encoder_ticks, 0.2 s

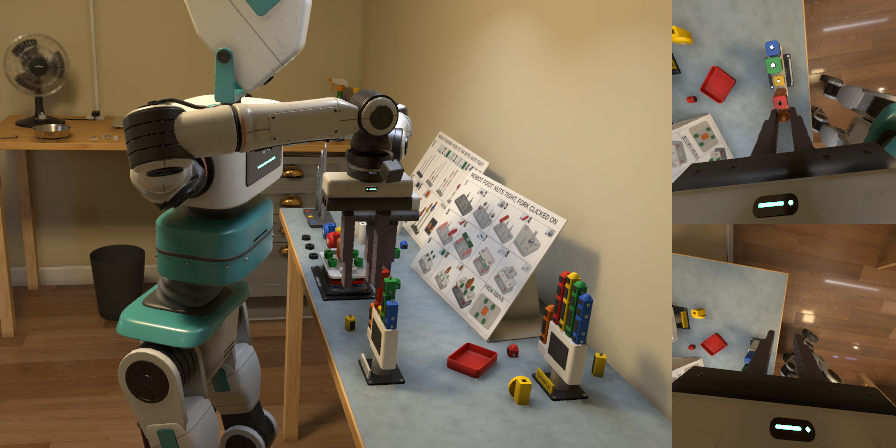R joints 138 57 -123 100 -65 95 100, 431 -331 1118, 0 0 -100, -90 -44 0, 36. L joints 99 -1 -88 81 -82 93 19, 410 -81 1021, 0 0 -100, -90 -43 0, 21. Torso joints 390. Base. Camera 640 -1334 1553, -23 92 -32, 96 26 5
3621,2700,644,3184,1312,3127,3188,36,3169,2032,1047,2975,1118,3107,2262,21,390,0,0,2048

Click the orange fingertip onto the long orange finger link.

3621,2700,644,3184,1312,3127,3188,36,3152,2037,1033,2985,1103,3090,2264,0,390,0,0,2048
